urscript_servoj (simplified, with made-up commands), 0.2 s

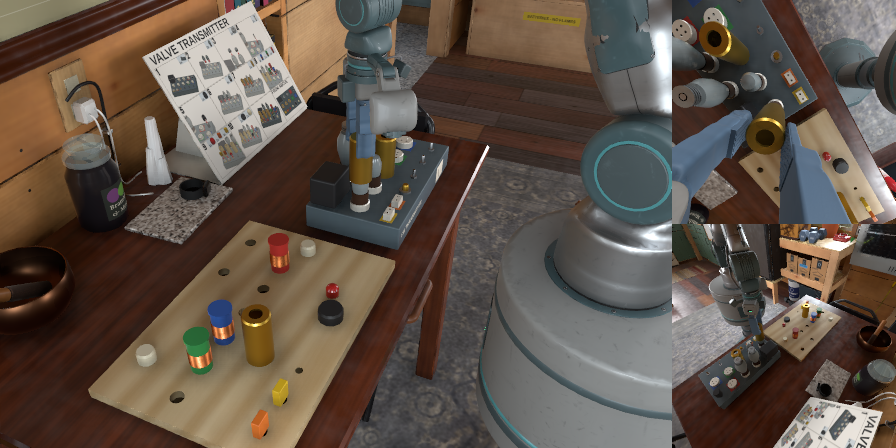R joints 8 22 121 0 37 -61, 474 -62 189, 0 0 -100, -80 60 0, 41. Torso joints 184. Camera -32 693 696, 48 -64 -59, -80 -60 0
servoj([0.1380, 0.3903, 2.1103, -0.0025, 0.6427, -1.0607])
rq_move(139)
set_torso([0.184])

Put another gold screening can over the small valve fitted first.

servoj([0.1384, 0.4245, 2.1271, -0.0025, 0.5904, -1.0610])
rq_move(166)
